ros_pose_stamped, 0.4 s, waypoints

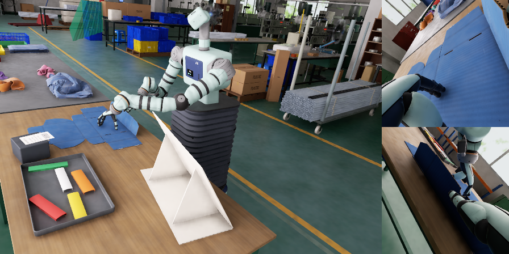R 439 -86 830, 14 5 -99, 91 38 15, 24, tips 47 87 63, 22 118 85, 2 130 84. L 636 11 813, 2 -2 -100, -60 80 -3, 81, tips 13 8 103, 18 -89 104, 3 -90 106. Base. Camera 1076 1373 1462, -54 -74 -40, -83 55 10
right_pose: {position: {x: 0.4391, y: -0.0858, z: 0.8301}, orientation: {x: 0.555, y: 0.829, z: 0.061, w: 0.045}}
right_gripper: {position: 0.0241}
right_thumb: {thumb_x: 0.0468, thumb_y: 0.0872, thumb_z: 0.0625}
right_index: {index_x: 0.0220, index_y: 0.1181, index_z: 0.0846}
right_middle: {middle_x: 0.0017, middle_y: 0.1299, middle_z: 0.0840}
left_pose: {position: {x: 0.6362, y: 0.0108, z: 0.8134}, orientation: {x: -0.315, y: 0.949, z: -0.013, w: 0.005}}
left_gripper: {position: 0.0806}
left_thumb: {thumb_x: 0.0130, thumb_y: 0.0081, thumb_z: 0.1033}
left_index: {index_x: 0.0178, index_y: -0.0890, index_z: 0.1043}
left_middle: {middle_x: 0.0033, middle_y: -0.0897, middle_z: 0.1055}
base: {forward: 0.0000, left: 0.0000, turn_left: 0.000}

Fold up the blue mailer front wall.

right_pose: {position: {x: 0.4397, y: -0.0856, z: 0.8296}, orientation: {x: 0.555, y: 0.829, z: 0.061, w: 0.044}}
right_gripper: {position: 0.0238}
right_thumb: {thumb_x: 0.0467, thumb_y: 0.0870, thumb_z: 0.0624}
right_index: {index_x: 0.0221, index_y: 0.1199, index_z: 0.0818}
right_middle: {middle_x: 0.0028, middle_y: 0.1286, middle_z: 0.0858}
left_pose: {position: {x: 0.6358, y: 0.0116, z: 0.8084}, orientation: {x: -0.314, y: 0.949, z: -0.008, w: 0.002}}
left_gripper: {position: 0.0696}
left_thumb: {thumb_x: 0.0137, thumb_y: 0.0048, thumb_z: 0.1037}
left_middle: {middle_x: 0.0036, middle_y: -0.0838, middle_z: 0.1070}
base: {forward: -0.0001, left: -0.0003, turn_left: 0.000}
